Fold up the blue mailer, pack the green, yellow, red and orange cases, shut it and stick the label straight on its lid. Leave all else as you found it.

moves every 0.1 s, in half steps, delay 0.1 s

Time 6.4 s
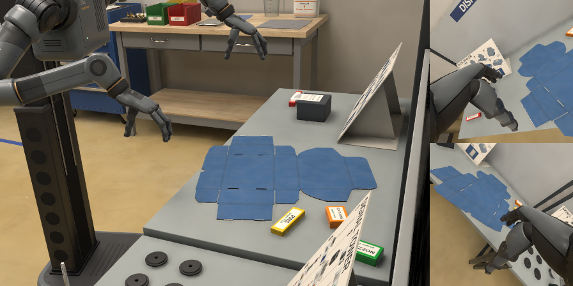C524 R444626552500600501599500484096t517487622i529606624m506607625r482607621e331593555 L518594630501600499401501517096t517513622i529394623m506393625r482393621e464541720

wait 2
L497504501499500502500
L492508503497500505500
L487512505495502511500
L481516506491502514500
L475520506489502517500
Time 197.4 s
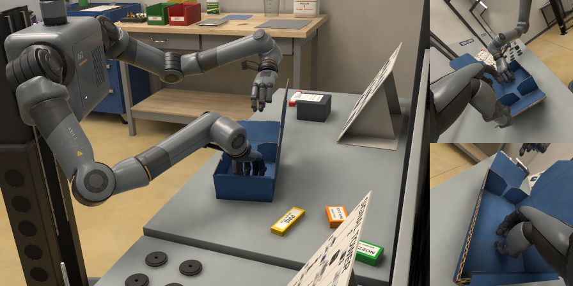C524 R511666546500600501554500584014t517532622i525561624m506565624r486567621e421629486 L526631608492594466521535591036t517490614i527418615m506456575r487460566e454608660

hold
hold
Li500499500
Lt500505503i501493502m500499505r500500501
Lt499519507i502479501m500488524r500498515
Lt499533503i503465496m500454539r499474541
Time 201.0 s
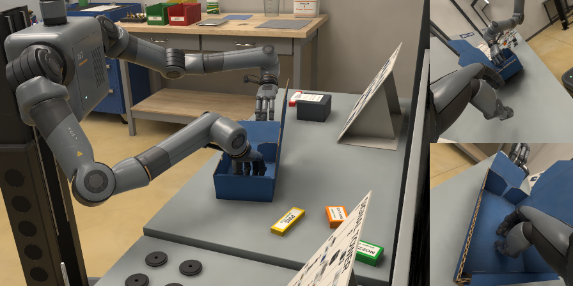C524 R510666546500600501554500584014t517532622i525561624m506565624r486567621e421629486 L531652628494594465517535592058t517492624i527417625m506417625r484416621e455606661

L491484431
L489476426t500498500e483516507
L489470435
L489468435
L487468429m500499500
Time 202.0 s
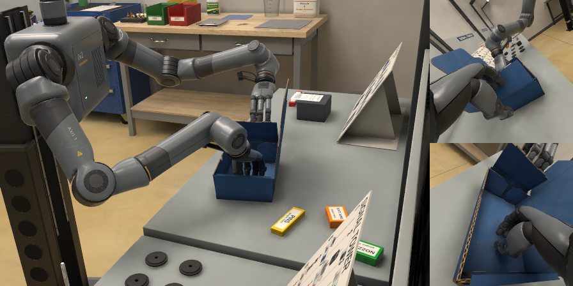C524 R511666546500600500554500584014t517532622i525561624m506565624r486567621e421629486 L523639594493594467517534593056t517490624i527417625m506417625r484416621e451612659

L492524447508500497500m500498500
L494536457515500496500i500498500m500499500
L497544465520500496500m500501500
L499544475524500496500i500496500m500501500
L500544487526500497500
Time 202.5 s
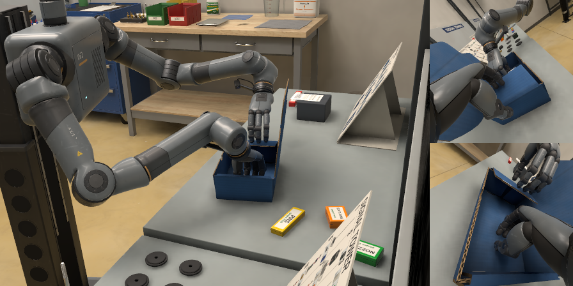C524 R510666546500600500554500584014t517532622i525561624m506565624r486567621e421629486 L521647582496598479518521596056t517490624i527418625m506417624r484416621e453614655

L502540496526500497500i500499500
L503536504522500495500
L504528506515500496500i500501500
L505522507509500500500
L505514504m500500501
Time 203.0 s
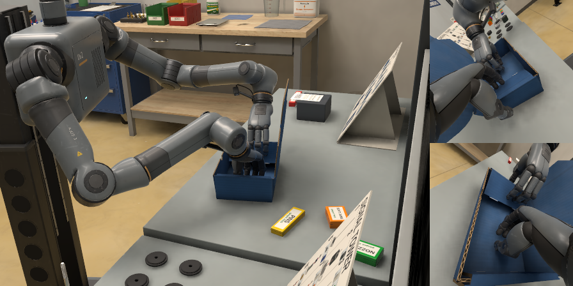C524 R510666546500600501554500584014t517532622i525561624m506565624r486567621e421629486 L521655582499600498518502598057t517490624i527416625m506416624r484416621e454613653

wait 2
Lm500501500
Lt500498500i500503500r500503500
Lt500496500i500505500r500505500
L504504500
L504504497t500496500i500499500r500505500
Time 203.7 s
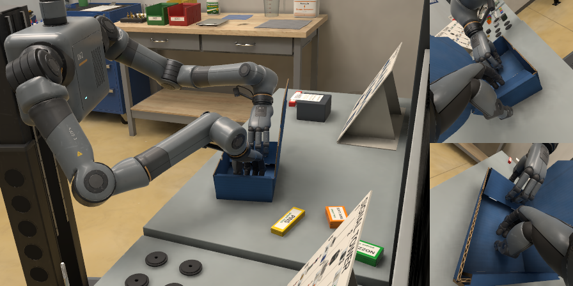C524 R510666546500600501554500584014t517532622i525561624m506565624r486567621e421629486 L521656583499600499518501598055t517488624i527418625m506416625r484418621e454613652

L503504495t500496500r500505500
Lr500501500
L504506497t500496500r500499500
Lt500496500
L504506502t500496500
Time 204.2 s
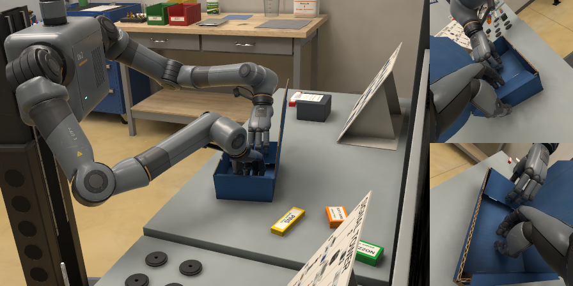C524 R510666546500600501554500584014t517532622i525561624m506565624r486567621e421629486 L521657582499600499518501598050t517483624i527418625m506416625r485421621e455613652

L505506504t500496500
L505506504t500496500
L505506504t500496500
L505506504t500496500
Lt500496500
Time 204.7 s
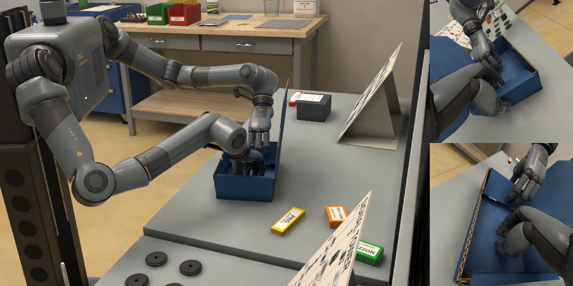C524 R510666546500600501554500584014t517532622i525561624m506565624r486567621e421629486 L521657583499600499518501598044t517477624i527417625m506416625r484420621e455613652

L504504502t500496500
L504504502t500494498i500504500m500503499
hold
L502504501500500500500i500505500
L503504499r500502500
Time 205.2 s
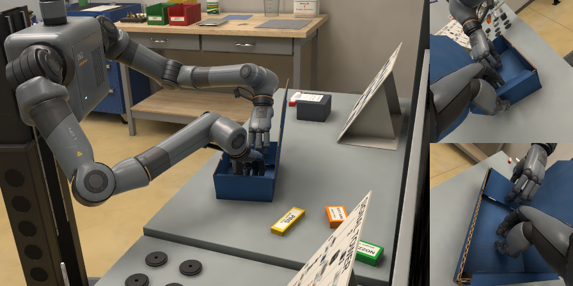C524 R510666546500600501554500584014t517532622i525561624m506565624r486567621e421629486 L521658583499600499518501598039t517473623i527418625m506417624r484420621e454613652

L504504497t501495499m500502500
L504506497501500498500t501494499i500504500m500502500r500502500
L504508497t501492498i500505499m500502500r500502499
L504510497t501491498r500503499
Lt501490498i500505499m500502500
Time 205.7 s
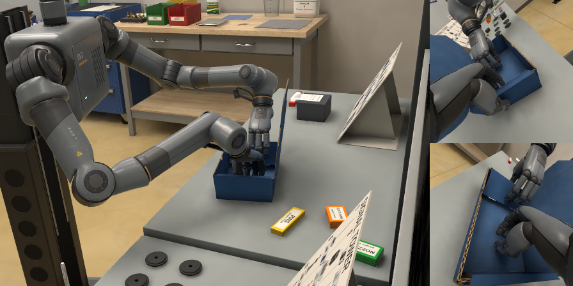C524 R510666546500600501554500584014t517532622i525561624m506565624r486567621e421629486 L522658583500600499518501598037t517473623i527420625m506419624r485421621e454614652

L502506496t501490498i500505500m500502500r500502500
Lt501489498i500505500m500503500
Lt501487497i500506500r500502500
Lt501486496i500506499m500503499r500502500
Lt501485496i500507499m500503500
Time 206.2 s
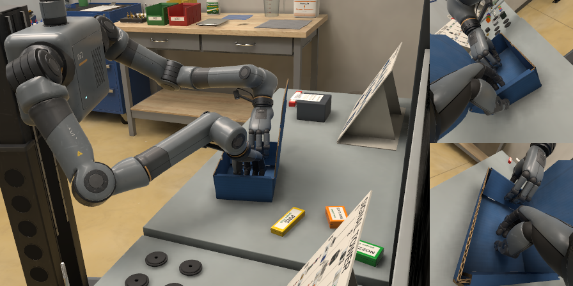C524 R510666546500600500554500584015t517532622i525561624m506565624r486567621e421629486 L522659583500600499518501598032t517470623i526423625m506421624r485423621e454614652

Lt501484496i500507499m500503500r500502500
Lt501484495i500507499m500503500r500502500
Lt501483495i500508499m500503499r500502500
L504506497t502482494i500508499m500504499r500502500
L504508502t502481494r500502500
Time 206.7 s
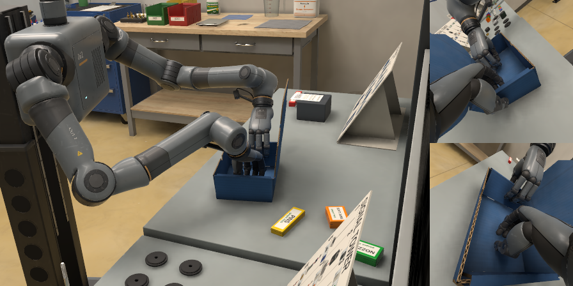C524 R511666547500600500554500584015t517532622i525561624m506565624r486567621e421629486 L522659584500600500518500598025t517468622i526427624m506425624r485426621e454614652

R498522495 L504510502t502481493i500508498m500504499r500503500
L504508502t501482494i500509498m500504499
R497522496 L503508499t501483494i499510498m500504499r500503500
Lm500504499r500503499
Lt502483493i499511497m500505499r500504499
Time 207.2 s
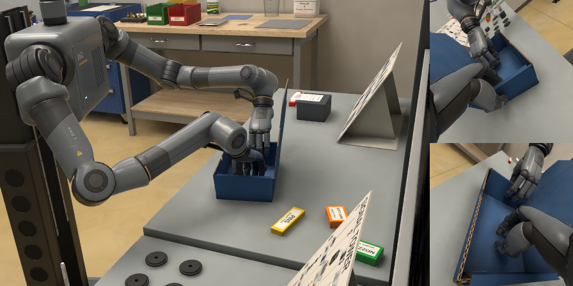C524 R510666546500600500554500584015t517532622i525561624m506565624r486567621e421629486 L522659585500600499518501598015t517461621i526430624m506428623r485428621e454614653

Lt502481493i499512497m500505499
Lt502480492i499512497m500505499
Lt502479492i499513497m500505499
Lt502479491m500505499r500504499
L502508496t502479491m500505499
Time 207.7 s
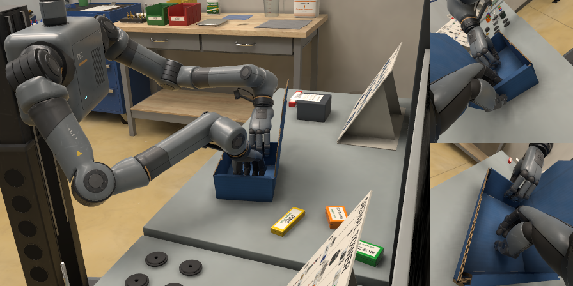C524 R510666546500600500554500584015t517532622i525561624m506565624r486567621e421629486 L522659586500600499518501598012t517460621i525432624m506430623r485430620e454614653

L503512499t503477490i499514496m500506499
L503514504t503477489m500506498r500503500
L504518506t503477489i499515495m500507498r500503500
L505516504t503478490i499514496r500503500
Li499515495r500504499
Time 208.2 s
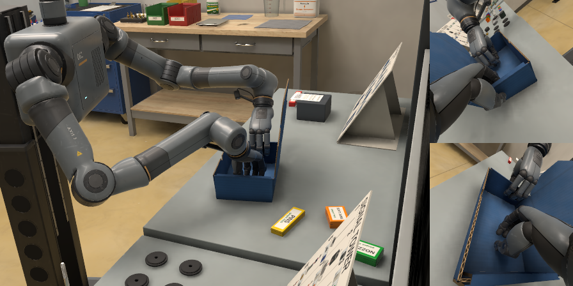C524 R510666546500600501554500584015t517532622i525561624m506566624r486567621e421629486 L522660587501600499518501598004t517455620i525435623m506433622r486432620e453614653

Lt503478489i499516494m500507498
L504516502t504477488i499518494m500508498
hold
Lt504476487i499518493m500509497r500505499
hold
L504518502503500499500t503480490i499516494m500508497r500504499
L504522502500500491500t502484493i499514496m500506498
L502524501497500483500t502486494i499512496
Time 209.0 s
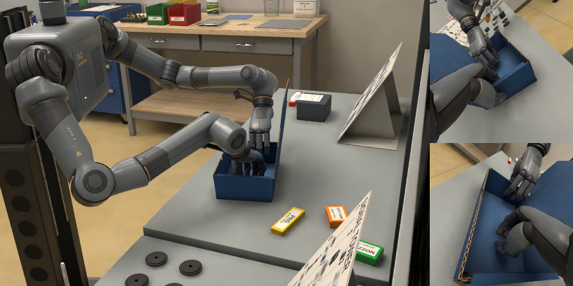C524 R510666546500600501554499584014t517533622i525561624m506566624r486567621e421629486 L522660587502600499519501598004t517454620i525435623m506434623r486433620e453614654

L501528503497498474500t503482491i499510497m500504499r500502500
L501528503496498467500t504483492i499509498m500503500
L501526503493500463500t504484492i499508498m500502500
L499526502492500461500t503485493r500503499
L499522502492500461500t503486494
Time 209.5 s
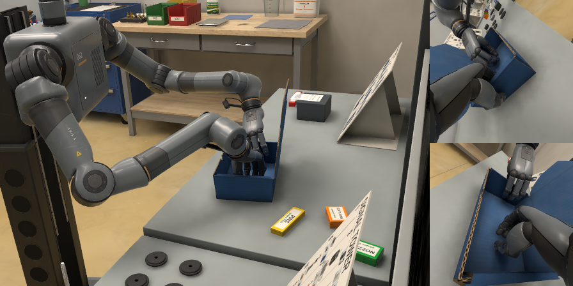C524 R510666546500600501554499584014t517532622i525561624m506566624r486567621e421629486 L523662587531595492519502598004t517454620i525434623m506433623r486432621e443619661

L499522502494500462500m500504499
L502520501495500464500
L502518501495500469500t503487495
L502518501495500473500
L504516502497500479500
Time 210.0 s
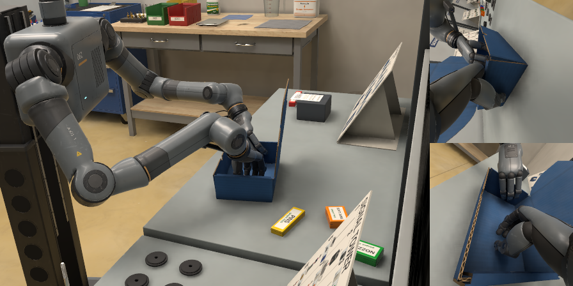C524 R510666546500600501554499584014t517532622i525561624m506565624r486567621e421629486 L522663587560579486519502598005t516455621i525434623m506433623r486432621e429625666

L504516502498500486500t504486494i499508498m500503499r500502500
L504518502498500490500
hold
Lr500503499
Lt503485493i499509498m500504499
hold
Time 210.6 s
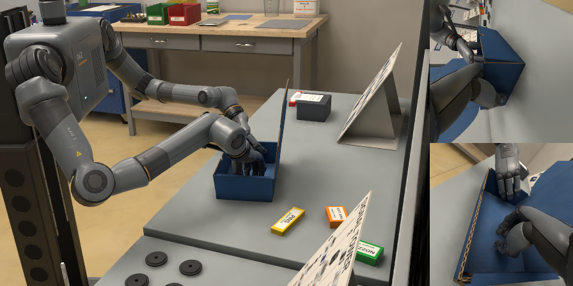C524 R510666546500600501554499584014t517532622i525561624m506566624r486567621e421629486 L522663587566574486519502598005t517455621i525435624m506433624r486433621e425626667

hold
R499516497t500495502i500505501m500501501 L504512502t502491496i500505498m500502499r500501500
R499508497t500494502i501506501m500502501r500501500 L505508503500502496500t500498500i500501500m500501500r500501500
R499500497t500492502i501507501m500503501r500502500 L505504503501502507500t500501500i500499500m500499500r500499500
R499490497t500492501i501506500m500504500r500503500 L508500502504500520500t500501500i500498500m500498500r500498500
R501470498t500494500i500503500r500502500 L508490502506500525500t500502500i500498500m500497500r500497500
R502448501 L504474500506500529500t500502500i500498500m500497500r500497500
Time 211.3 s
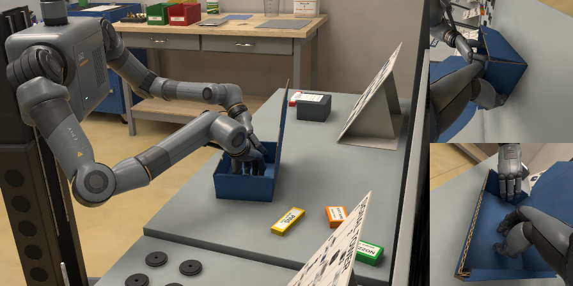C524 R510665546499600500554501584027t517525624i525569624m506569625r485569621e421629485 L523663587557581487519502598009t516457621i525433624m506432624r485431621e429625667

R500420500t500499500 L502454501507500532500t500513501i501492500m500493500r499493500
R500406500e523482498 L503440499508500535500t500517502i501492501r500495500
R500436500 L505432498508500539500t500516502i500495501m500497501r500498500
L505432498508500539500t500510501i500500501m500501501r500502500
R501500498 L503458499505500527500i500502500m500503500r500503500
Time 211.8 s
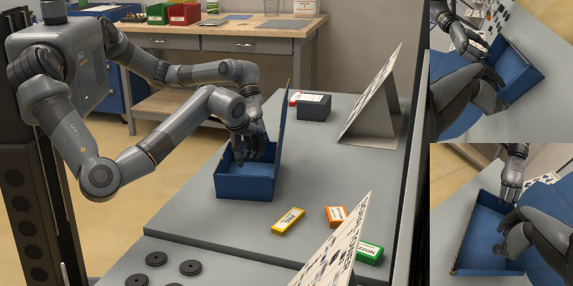C524 R510647546499600500554500584030t517524624i526569624m506570624r485570621e425625484 L523648587525597494518501598034t516476624i526425625m506425625r485426621e447614663

L501484498t500503500i500503500m500503500
hold
hold
hold
L500502500
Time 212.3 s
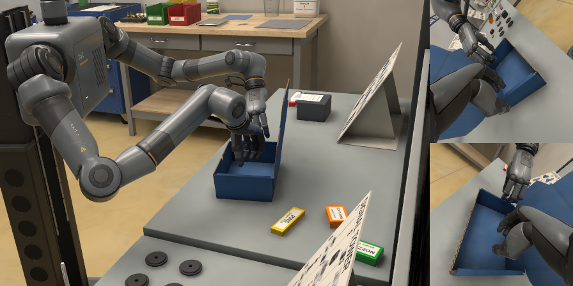C524 R510647546499600500554501584030t517524624i526569624m506570624r485570621e425625484 L523645587520598495518501598034t516478624i526428625m506428625r485428621e449612662

R500502500
R500502500 L497502501
hold
hold
hold
R494494475t500494500i501506500m500506500r499506500 L497488521501494503500
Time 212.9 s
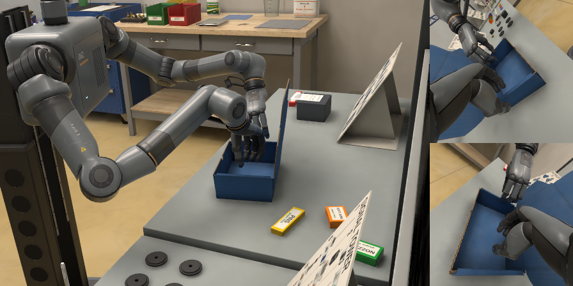C524 R510647546499600500554501584030t517524624i526569624m506570624r485570621e425625484 L523646587520598495518501598034t516478624i526428625m506428625r485428621e449613662

R489486446500502500500t500489500i501512500m500511500r499511500 L494474544501488507500
R482480418t500484500i502516500m500516500r499514500 L492462567500482509500
R480474399500504500500t500482500i502517500m500517500r499516500 L489454582499476511500
R478472389500504500500t500482500i502517500m500518500r498517500 L489452588501474512500
R479472388500504500500t500482499i501514501m500517500r498519500 L489450588500474513500
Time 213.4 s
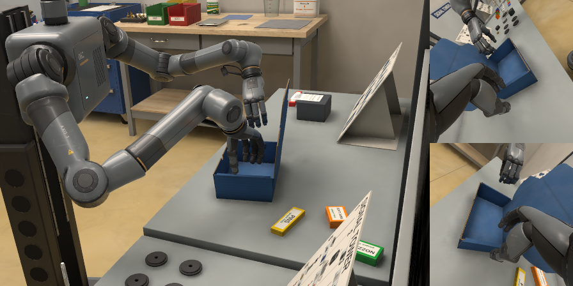C524 R507643529499600500555500583061t517508624i527586625m506586625r484585621e419624476 L521638601515599497505502600034t516478624i526428625m506428625r485428621e444610670

R481472388499504502500t500483497i502517498m500517499r498518499 L491450587500474513500
R482470391499504502500t500483494i502516494m500517496r498518495e469484467 L491452587500476513500
R486472391499504502500t500482493i502516492m500516493r498517492 L490456580499478511500
R496478398499504502500t500483491i502518488m500516489r498516489 L490460571500478509500
R537496433500504500500t500487491i502515490m500512491 L494468555500484509500
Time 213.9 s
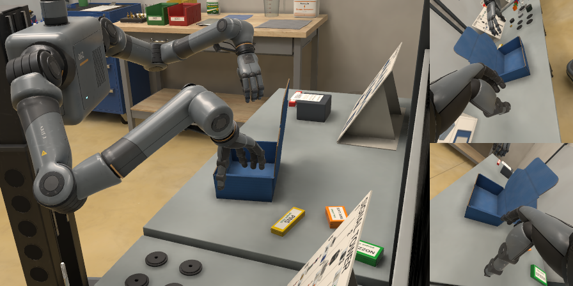C524 R502635499499600500558500581096t517481619i529610622m506613621r481614617e409619465 L518625625504600499481502598034t516478624i526428625m506428625r485428621e436603681

R580518477500506500500i501511491m500508494r499507495 L499478539501490507500
R601532516i500504496 L502492523
R604536537497504501500 L503500508502498501500
R594540541498502499500 L500500500500498500500
R576542535 L498498499
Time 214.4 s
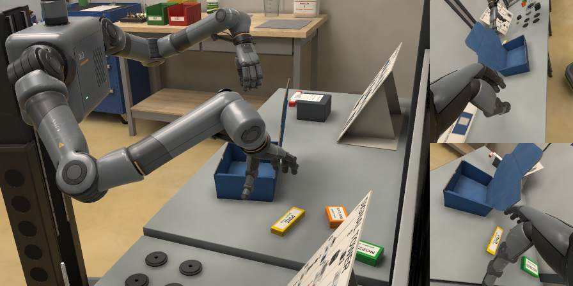C524 R521639493498600501561501579096t516467610i531625611m506626612r480626609e424614469 L517620634500600500472500596034t516478624i526428625m506428625r485428621e434600684

R551542523
R531538513
R514524507
hold
hold
